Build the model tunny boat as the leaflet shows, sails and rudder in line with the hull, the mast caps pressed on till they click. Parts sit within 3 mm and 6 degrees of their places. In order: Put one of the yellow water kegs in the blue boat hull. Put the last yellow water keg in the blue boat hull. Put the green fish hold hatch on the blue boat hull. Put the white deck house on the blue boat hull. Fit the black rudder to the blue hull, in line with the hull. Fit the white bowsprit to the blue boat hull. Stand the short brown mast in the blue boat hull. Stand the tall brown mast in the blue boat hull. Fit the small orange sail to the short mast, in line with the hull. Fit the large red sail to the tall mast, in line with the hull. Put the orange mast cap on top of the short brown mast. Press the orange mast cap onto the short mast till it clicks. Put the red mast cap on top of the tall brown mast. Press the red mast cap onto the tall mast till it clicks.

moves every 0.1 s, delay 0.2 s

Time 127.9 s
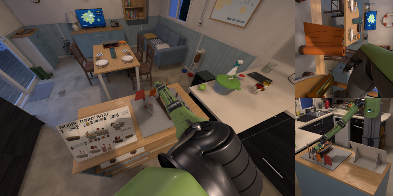C549 R534667431551566555427501568027t515519624i515577626m507543574r490540566e538607323 E463549

Ri500498500
R500500500
hold
Rt500504501i500494500
hold
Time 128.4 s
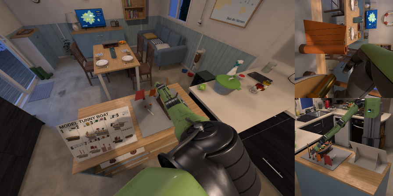C549 R535668432551567554427501568026t515518624i515575626m507543574r490540566e535604326 E463549

Rt500504500i500494500
Rt500505500i500494500
Rt500505500i500494500
Rt500505500i500494500
R500500500t500505500i500494500
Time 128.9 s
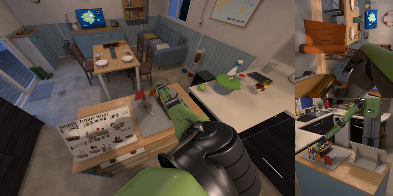C549 R535668432551567554427501568018t515523625i515568626m507543574r490540566e536605326 E463549

Rt500505500i501494500
Rt500505500i501494500
Rt500505500i501494500
Rt500505500i501494500
Rt500505500i501494500
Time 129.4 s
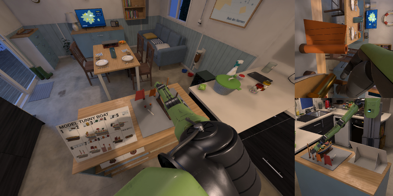C549 R535668432551567554427501568005t515531625i516559626m507543574r490540566e535604326 E463549

Rt500504499i500495498
Rt501510496i501489495m500500498r500500498
Rt502518493i503485493m500500497r500500497
Rt502520493i503484493m500500497
Ri503483493m500500497r500500497
